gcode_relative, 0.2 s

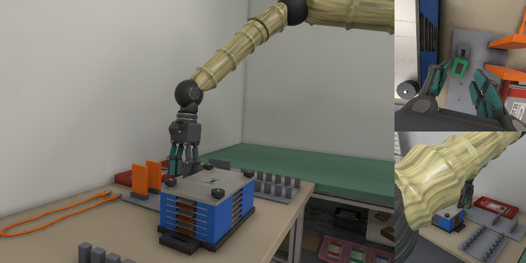R 844 -126 910, 2 11 -99, 89 -45 -3, 54. Base. Camera 596 612 1130, 27 -96 -13, -96 -27 3

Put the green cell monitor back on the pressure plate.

G91 G1 X0.0 Y-0.3 Z-13.4 A0.0 B0.1 C-0.3 S54.1
